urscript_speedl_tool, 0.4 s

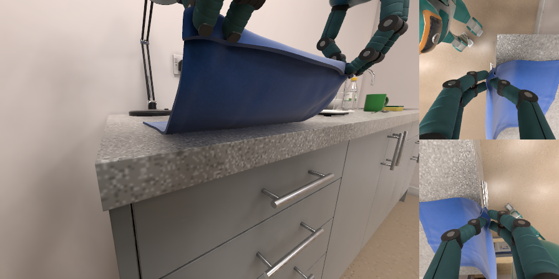R 220 -61 261, 0 100 1, 49 1 -87, 0, tips 0 -12 146, 12 5 147, -12 5 147. L 2 -61 131, 0 100 0, -48 0 88, 2, tips 0 10 144, 12 -9 145, -12 -9 145. Camera 951, 0 22 98, 100 0 0

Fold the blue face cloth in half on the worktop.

speedl(in_tool([0.001, -0.014, -0.005, 0.00, 0.00, 0.00]), a=5) # right
rq_move(255) # right
set_thumb([0.000, 0.000, 0.000]) # right
set_index([0.000, 0.000, 0.000]) # right
set_middle([0.000, 0.000, 0.000]) # right
speedl(in_tool([-0.001, 0.014, -0.005, 0.00, 0.00, 0.00]), a=5) # left
rq_move(255) # left
set_thumb([0.000, -0.003, -0.002]) # left
set_index([0.000, 0.000, 0.000]) # left
set_middle([0.000, 0.002, 0.000]) # left
